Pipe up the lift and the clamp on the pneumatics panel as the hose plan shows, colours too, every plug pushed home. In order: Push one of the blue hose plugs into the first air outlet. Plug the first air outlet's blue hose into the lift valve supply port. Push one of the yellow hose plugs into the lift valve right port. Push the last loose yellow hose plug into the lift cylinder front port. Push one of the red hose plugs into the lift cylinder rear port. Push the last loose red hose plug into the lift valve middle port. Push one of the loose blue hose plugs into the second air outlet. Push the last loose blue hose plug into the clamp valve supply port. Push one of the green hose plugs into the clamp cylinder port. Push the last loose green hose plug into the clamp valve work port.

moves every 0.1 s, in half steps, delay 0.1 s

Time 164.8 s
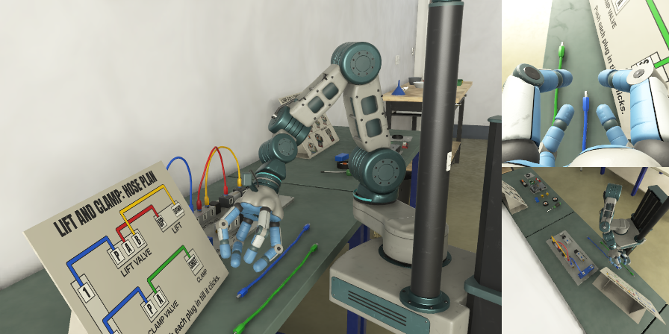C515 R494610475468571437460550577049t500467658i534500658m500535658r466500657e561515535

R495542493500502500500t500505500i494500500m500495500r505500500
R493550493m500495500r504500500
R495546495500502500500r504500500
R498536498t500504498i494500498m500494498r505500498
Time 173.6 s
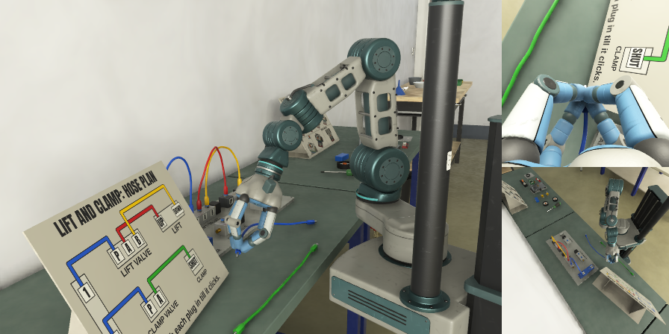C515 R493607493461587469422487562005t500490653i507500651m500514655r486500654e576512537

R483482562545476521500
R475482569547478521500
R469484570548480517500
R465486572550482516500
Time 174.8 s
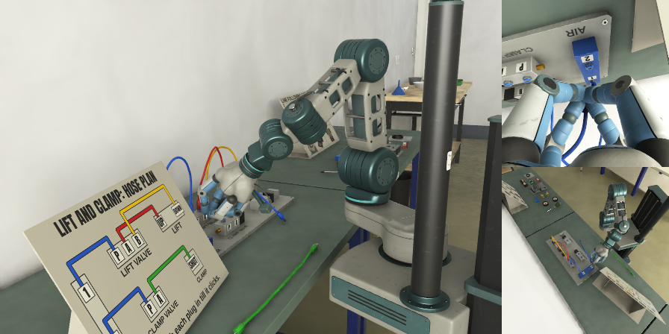C515 R472602526438571533422443475005t500490653i507500651m500514655r486500654e560514526

R479520495523492508500
R485518494515494506500
R492516497
R500516498504498503500
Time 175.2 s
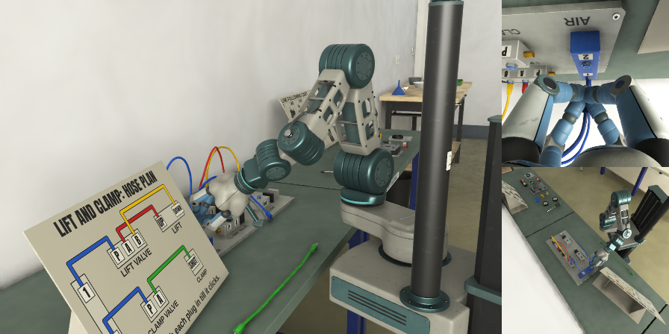C515 R468605526432562540426444462005t500490653i507500651m500514655r486500654e553516519

hold
R500502500500500500500
hold
R500500500
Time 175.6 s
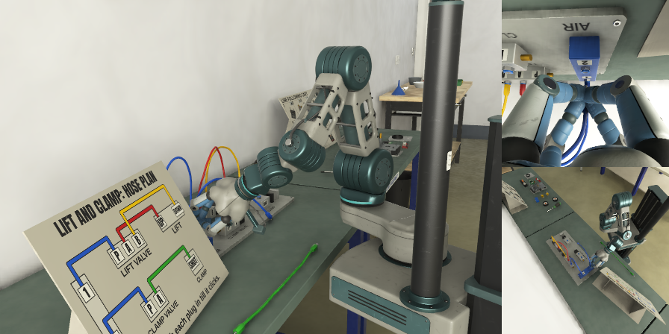C515 R468607525432561540427444461005t500490653i507500651m500514655r486500654e552516518

hold
hold
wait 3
R500506502502500502500
R498514502503500505500
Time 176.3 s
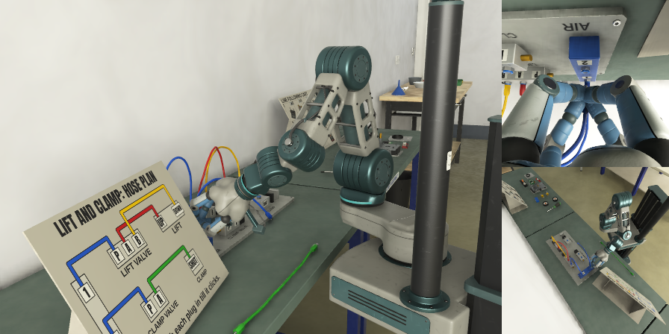C515 R468607525432561540427444461005t500490653i507500651m500514655r486500654e552517517

R498520500503500505500e489516482
R500522500503500505500e489518480
R502520500504500503500e491516482
R500518498e492512487
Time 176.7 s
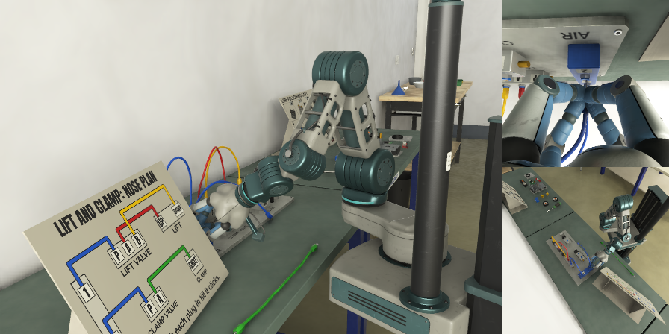C515 R468611526430558542429443460005t500490653i507500651m500514655r486500654e549520513

R500514500
R502514500
hold
hold
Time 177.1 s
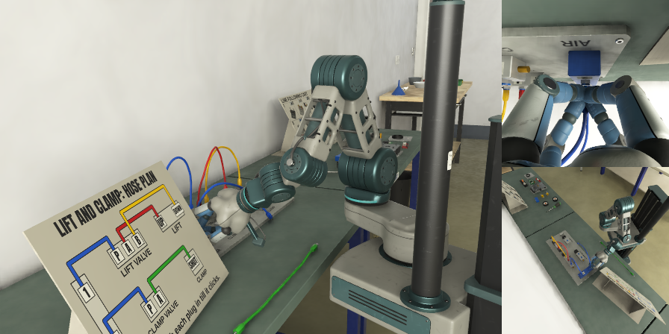C515 R468613525429556542430442459005t500490653i507500651m500514655r486500654e548521512

hold
hold
hold
Rr529500480
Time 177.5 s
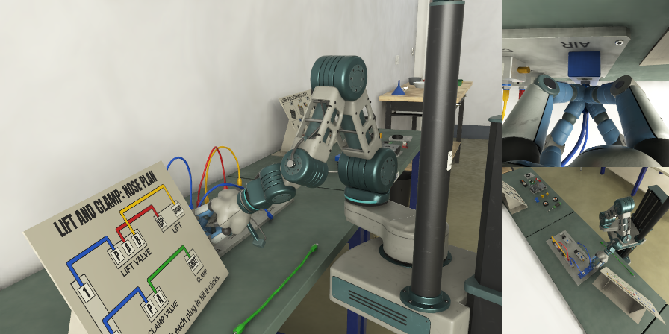C515 R468613525429556542430442459004t500490653i507500651m500514654r486500654e548521512

hold
R500506502
R500500500
R500496500497500495500
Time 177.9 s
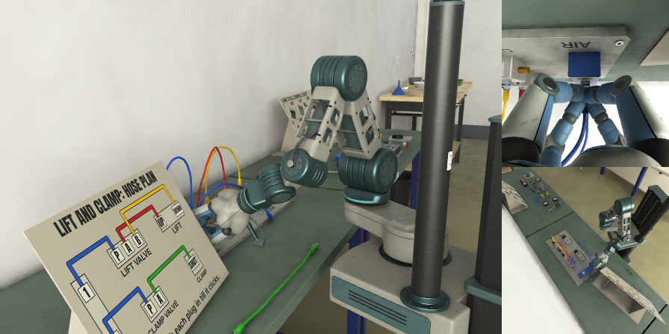C515 R468613525429557542429442459005t500490653i507500651m500514655r486500654e549521512

R500494500495500493500
R502498502r529500479
R502508500499500496500
R500512500
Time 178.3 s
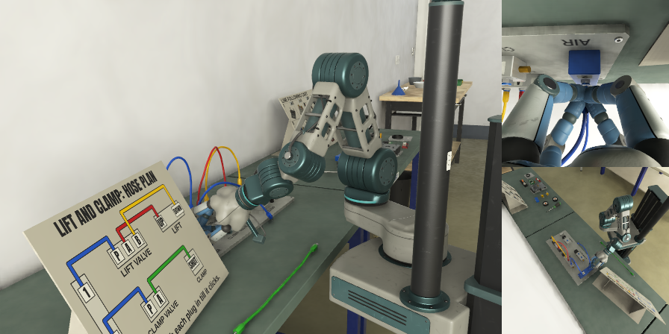C515 R468612525431560541428444460005t500490653i507500651m500514655r486500654e550520514

R500508500
R502506500
hold
hold
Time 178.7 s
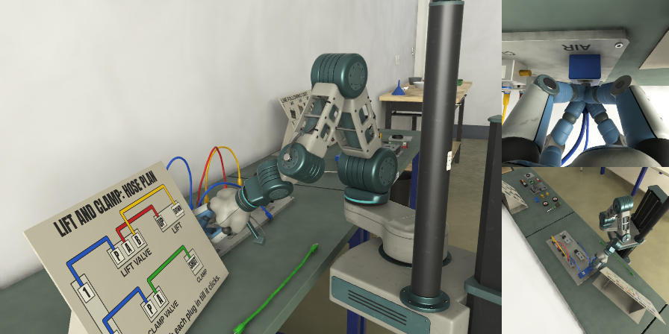C515 R468614525431560541427444460005t500490653i507500651m500514655r486500654e549520514

hold
hold
hold
R500500500494500487500
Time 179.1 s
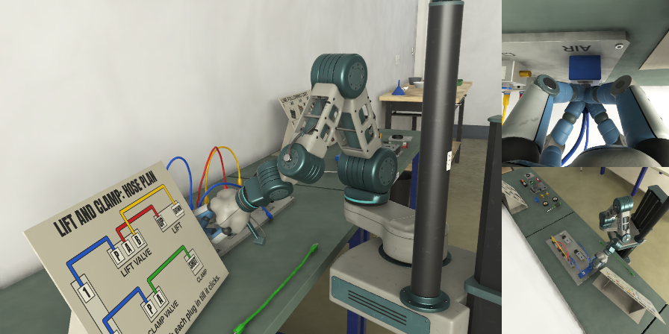C515 R468614525431560541427444460005t500490653i507500651m500514655r486500654e549520514

R500498502485500476500
R498498500482500471500
R500498500482500471500
R500500498482500469500
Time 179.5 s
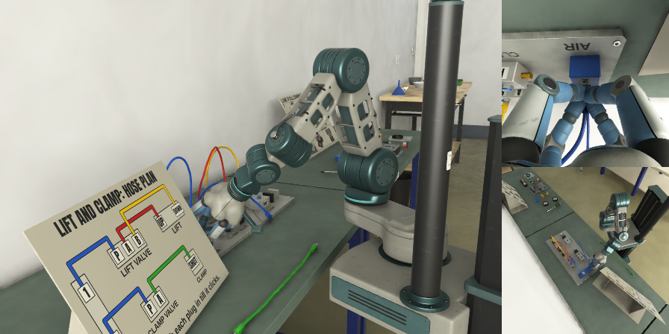C515 R467613526445576533417455467005t500490653i507500651m500514655r486500655e552517522

R500502498484498471500
R503504496491498482500
hold
hold
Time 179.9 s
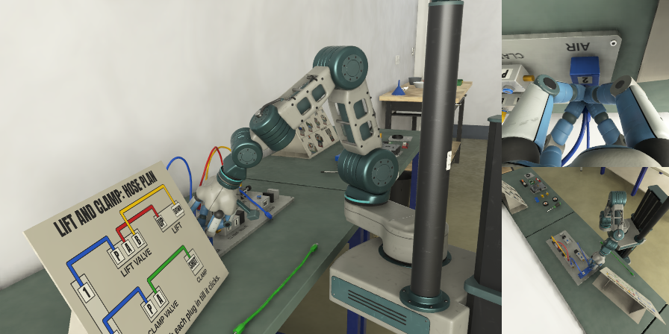C515 R467613526454585527413463469005t500490653i507500651m500514655r486500655e551516525

hold
hold
hold
R503512496
R503518496
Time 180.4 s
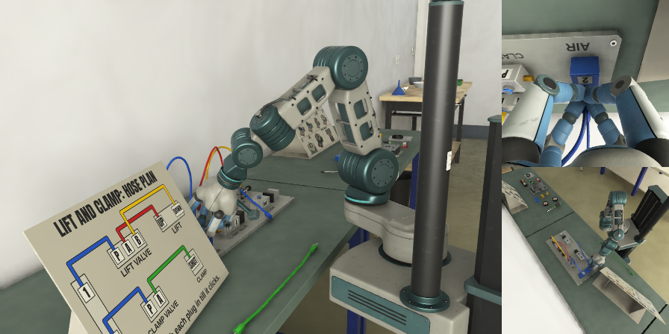C515 R467613526454584527413462469005t500490653i507500651m500514655r486500655e551516525

R503524496
R502530498
R502532498
R502528498
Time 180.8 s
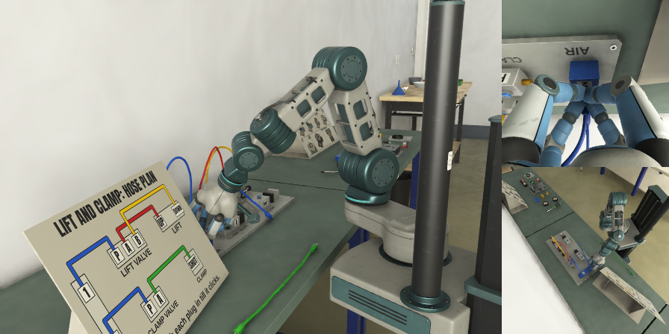C515 R468615525453584528413461469005t500490653i507500651m500514655r486500655e550517524

R502528498
R502528498497498491500
hold
hold
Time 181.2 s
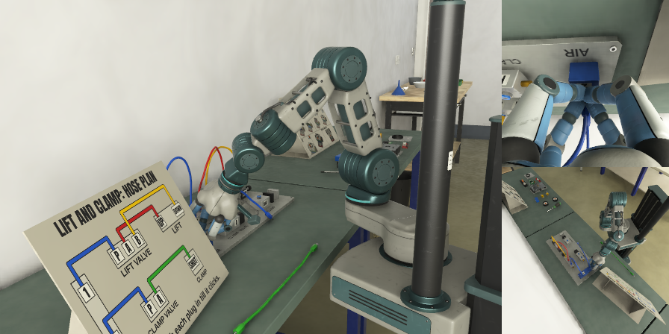C515 R468615525453584527413462469005t500490653i507500651m500514655r485500655e550517524

hold
hold
hold
hold
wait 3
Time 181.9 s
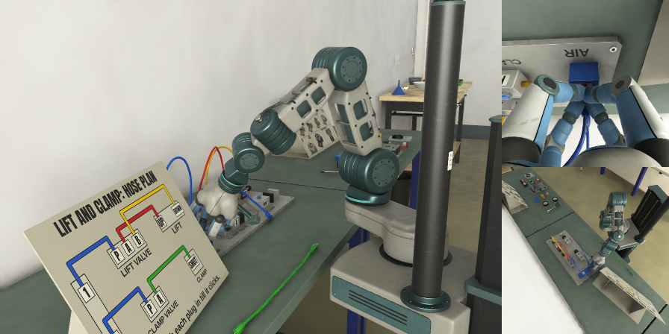C515 R468615525453584527413462469005t500490653i507500651m500514655r485500655e550517524

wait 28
R502522500
R502510500t500511493i483500488m500474482r526500483
R502500498t500500499i497500498m500489493r511500493
R502496498t500484504i518500505m500510501r490500501
R502494498t500485504i518500506m500511502r489500502
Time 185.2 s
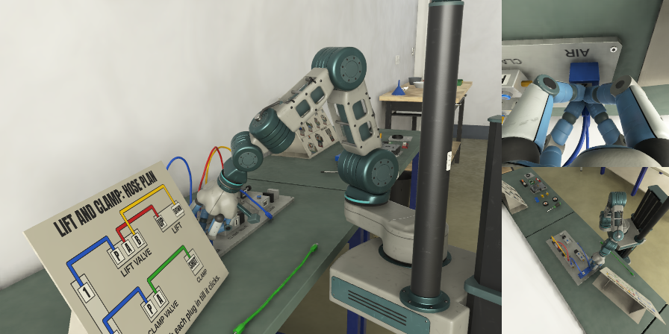C515 R468615525455585527412463469006t500489653i507500651m500515655r485500655e551517525

R509490495t500479504i524500506m500521503r479500503
R522488489t500480503r480500503
R535480479t500482502i514500502m500510501r488500501
R542474476t500492501i509500501m500505500
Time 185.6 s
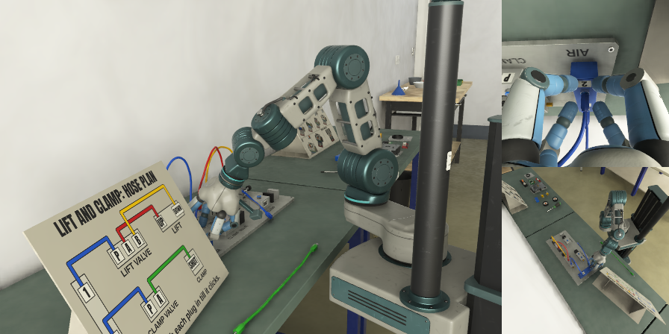C515 R471612523456586526412464469048t500466657i530500657m500533658r465500658e555515526

R538480488500498498500t500498500i506500500m500503500r499500500
R532490503501492492500t500501500
R540494516502486486500
R555492522502480484500t500501500
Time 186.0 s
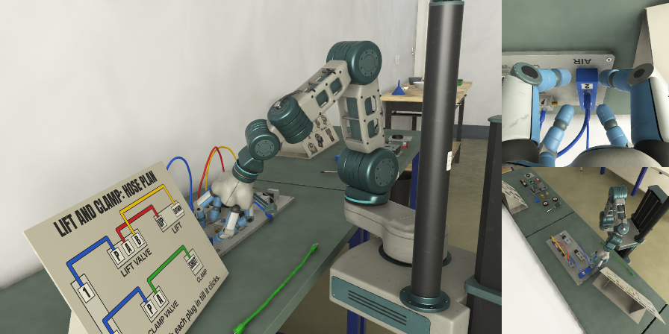C515 R478608521457586525412466466056t500461658i537500658m500537658r463500657e560514528

R569486528503472480500
R578484536502466474500
R580482544502462470500
R577482552500460470500
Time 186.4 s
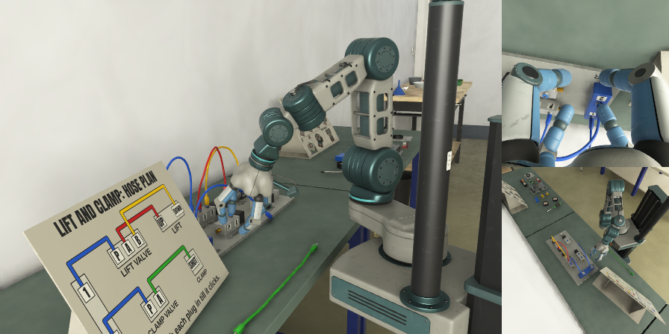C515 R492606527465592519417479449056t500462658i538500658m500537658r463500658e573512536

R568482561498456473500
R561486568498454475500
R551488576497452479500
R538490581496452483500
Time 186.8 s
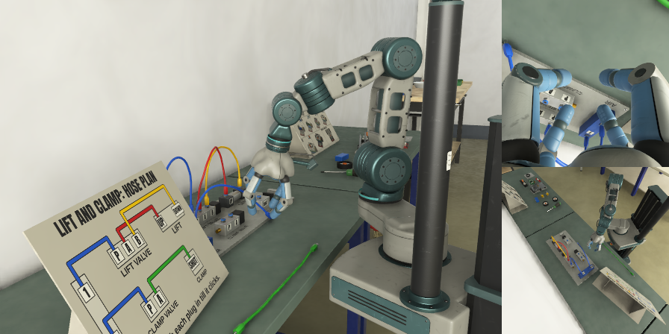C515 R508602540479597510435494424056t500462658i538500658m500537658r463500658e588513540

R525492587496450485500
R513496589496450487500
R503500589496452489500
R497500589497454491500
